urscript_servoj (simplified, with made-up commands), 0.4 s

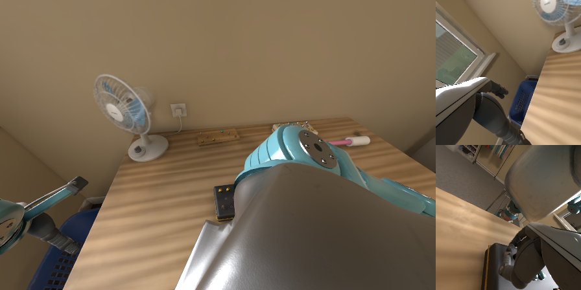R joints -55 16 60 126 93 -107 -116, 43 -393 50, 0 7 -100, 0 100 7, 1, tips 18 34 106, 19 56 108, 6 45 63. L joints 79 2 -66 107 33 -115 78, 471 -43 225, 0 0 -100, -100 0 0, 96, tips 15 12 123, 21 -106 124, 4 -106 125. Torso joints 252. Base. Head -68 42. Camera 123 -78 563, 28 -69 -67, -93 -38 0
right: servoj([-0.9575, 0.2785, 1.0438, 2.1972, 1.6295, -1.8727, -2.0209])
right: rq_move(252)
right: set_thumb([0.018, 0.034, 0.106])
right: set_index([0.019, 0.056, 0.108])
right: set_middle([0.006, 0.045, 0.063])
left: servoj([1.3789, 0.0370, -1.1575, 1.8668, 0.5838, -2.0094, 1.3629])
left: rq_move(0)
left: set_thumb([0.015, 0.012, 0.123])
left: set_index([0.021, -0.106, 0.124])
left: set_middle([0.004, -0.106, 0.125])
set_torso([0.252])
set_base([0.000, 0.000, 0.0000])
set_head([-1.1825, 0.7298])

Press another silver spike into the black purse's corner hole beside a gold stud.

right: servoj([-0.9760, 0.2837, 1.0876, 2.2294, 1.6767, -1.8909, -1.9901])
right: rq_move(255)
right: set_thumb([0.019, 0.041, 0.103])
right: set_index([0.020, 0.051, 0.105])
set_base([0.000, 0.000, -0.0002])
set_head([-1.1802, 0.7309])
